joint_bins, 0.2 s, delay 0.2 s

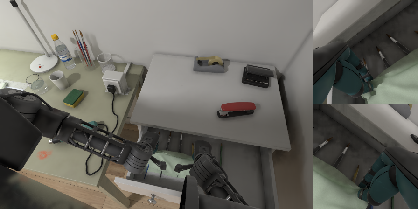R joints -15 33 -33 100 -18 -40 58, 373 -217 773, 7 1 -100, 100 0 7, 0, tips 15 33 124, 19 47 124, 4 46 125, -12 47 121. L joints 42 11 -109 83 -2 -72 109, 367 -38 777, 5 1 -100, -100 1 -5, 0, tips 15 -38 125, 22 -52 126, 4 -49 126, -13 -47 122. Torso joints 598. Base. Camera 70 -158 1523, 57 17 -80, 22 -97 -5

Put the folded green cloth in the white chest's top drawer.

128 127 128 126 126 130 129 0 128 128 128 128 128 128 128 128 128 128 128 128 128 128 128 127 128 129 128 0 128 128 128 128 128 128 128 128 128 128 128 128 128 128 128 128
